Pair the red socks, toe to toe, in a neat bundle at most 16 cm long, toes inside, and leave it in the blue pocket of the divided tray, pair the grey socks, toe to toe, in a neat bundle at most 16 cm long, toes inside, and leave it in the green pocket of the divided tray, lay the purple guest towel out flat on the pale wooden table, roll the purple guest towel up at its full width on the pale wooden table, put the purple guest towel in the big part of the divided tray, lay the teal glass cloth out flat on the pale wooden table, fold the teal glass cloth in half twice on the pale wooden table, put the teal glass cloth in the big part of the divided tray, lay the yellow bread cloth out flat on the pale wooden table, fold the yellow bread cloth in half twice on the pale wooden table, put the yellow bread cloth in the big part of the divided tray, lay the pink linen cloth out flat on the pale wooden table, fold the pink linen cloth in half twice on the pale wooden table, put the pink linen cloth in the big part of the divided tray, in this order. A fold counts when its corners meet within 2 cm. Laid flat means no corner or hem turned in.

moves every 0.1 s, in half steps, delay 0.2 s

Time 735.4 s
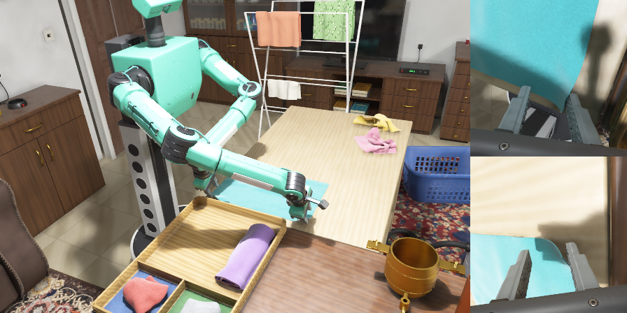C530 R545711503529588537461546421041e444623492 L459711551516592535454538420042e503633604

R493456495491502506505 L499456506489500506504
R492454493490510510500 L502456508487500507500
R492456493489520515500 L506458509487500505500
R492456493487526517500e516444509 L511460514487498505500
R489454496487528517504 L516462517487498505505
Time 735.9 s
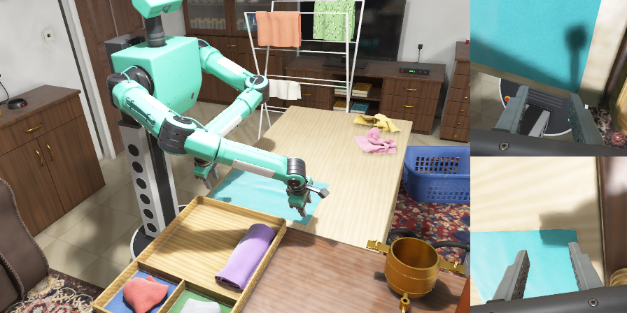C530 R543700501525593528452537421046e444613491 L460701553511596525453528416046e511627609

R487452497488528519500 L521462520487500505500
R485452499488528519503 L523462522487500505500
R488452501488528519500 L527460523487500505500
R488452503487526517500 L530460524487500505503
R491460506489522515500 L527466523489500504500
